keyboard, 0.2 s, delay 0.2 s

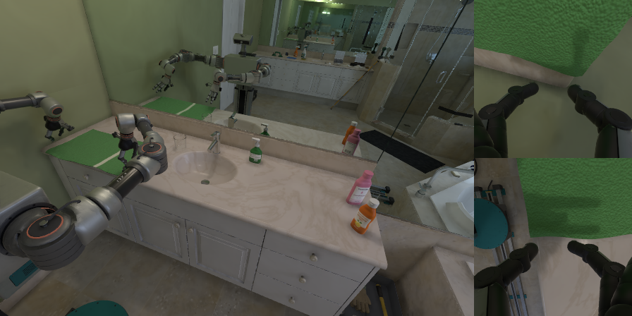R -528 697 932, -16 99 6, 35 0 94, 36, tips 0 -28 145, 23 102 130, 0 26 146, -23 103 129. L -1039 702 1123, -40 90 18, -18 12 -98, 35, tips 0 27 145, 23 -103 129, 0 -26 147, -23 -102 129. Base. Camera 795, 4 57 82, 100 -7 0

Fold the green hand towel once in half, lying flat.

R> a17 f22 s5 L> a15 f20 s13
